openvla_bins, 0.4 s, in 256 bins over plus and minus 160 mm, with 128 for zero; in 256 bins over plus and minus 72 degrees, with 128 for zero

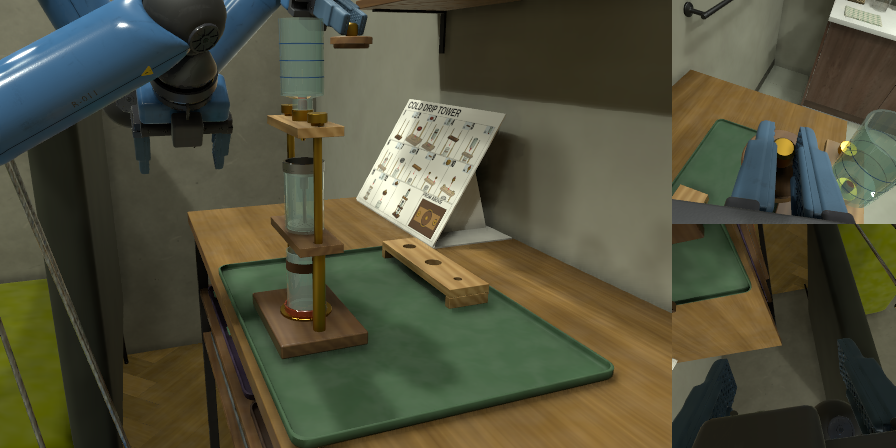R -194 -84 715, -24 51 83, -94 10 -33, 80. L 19 -275 774, 47 62 -63, -85 14 -50, 16. Base. Camera 378, 0 -96 -29

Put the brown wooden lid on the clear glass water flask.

128 128 128 128 128 128 216 98 98 79 129 136 130 0 128 128 128
